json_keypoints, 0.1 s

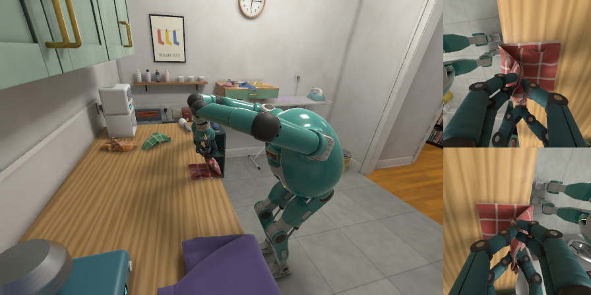R 508 -41 984, -16 10 -98, -98 -14 15, 0, tips 0 -7 145, 12 7 147, -12 4 147. L 505 32 980, -17 -10 -98, 98 -13 -15, 0, tips 0 11 145, 12 -7 145, -12 -2 148. Base. Camera 666 847 1433, -24 -86 -44, -97 25 3
{"right": {"points": [528.0, -52.8, 1101.8, 518.1, -39.3, 982.6, 498.5, -42.1, 985.6], "thumb": [0.0, -7.3, 145.5], "index": [11.5, 7.1, 146.8], "middle": [-11.5, 3.8, 147.4]}, "left": {"points": [524.9, 44.2, 1097.3, 514.8, 31.2, 978.0, 495.2, 33.8, 981.1], "thumb": [0.0, 10.9, 144.5], "index": [11.5, -7.0, 144.6], "middle": [-11.5, -2.0, 147.7]}, "base": [0.0, 0.0, 0.000]}

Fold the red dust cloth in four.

{"right": {"points": [545.1, -51.4, 1092.2, 531.0, -39.3, 973.2, 511.5, -41.8, 977.0], "thumb": [0.0, 2.6, 141.1], "index": [11.5, -0.8, 143.4], "middle": [-11.5, -6.1, 143.1]}, "left": {"points": [542.0, 45.9, 1088.0, 527.2, 34.1, 969.0, 507.7, 36.5, 972.9], "thumb": [0.0, 4.5, 142.0], "index": [11.5, -6.1, 144.4], "middle": [-11.5, 6.1, 143.3]}}
